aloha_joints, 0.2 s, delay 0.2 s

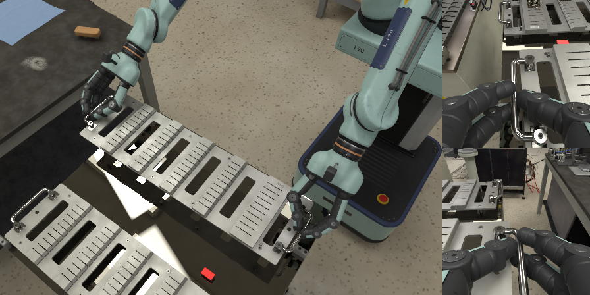R joints 57 61 38 67 48 7 -22, 835 -629 96, 88 0 -48, -2 -100 -4, 0, tips 0 -9 176, 15 10 178, -15 3 175. L joints -57 72 -49 97 -6 -5 142, 759 -11 103, 71 4 -70, 7 -100 1, 0, tips 0 10 176, 15 -10 177, -15 -7 178. Torso joints 505. Camera 1104 43 852, -43 -36 -83, -63 78 -1
[-0.997, 1.250, -0.863, 1.699, -0.107, -0.084, 2.472, 0.00, 0.000, 0.010, 0.176, 0.015, -0.010, 0.177, -0.015, -0.007, 0.178, 0.990, 1.063, 0.664, 1.170, 0.843, 0.125, -0.380, 0.00, 0.000, -0.009, 0.176, 0.015, 0.010, 0.178, -0.015, 0.003, 0.175, 0.505]

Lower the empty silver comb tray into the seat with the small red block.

[-0.924, 1.238, -0.839, 1.628, -0.136, -0.056, 2.431, 0.00, 0.000, -0.018, 0.159, 0.015, 0.013, 0.166, -0.015, 0.016, 0.165, 0.894, 1.077, 0.577, 1.082, 0.844, 0.158, -0.326, 0.00, 0.000, 0.019, 0.160, 0.015, -0.015, 0.165, -0.015, -0.012, 0.168, 0.505]
